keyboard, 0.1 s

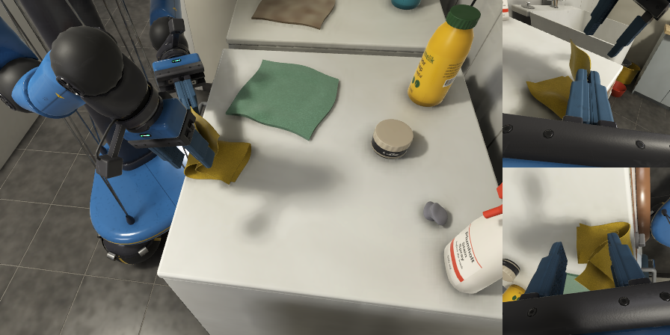R -120 451 339, 35 94 7, -92 32 23, 50. L -137 467 468, 32 9 -94, -94 -4 -33, 2. Camera 554, -4 82 57, 100 5 0

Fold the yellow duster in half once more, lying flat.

L> a5 f3 w2 l3 x2
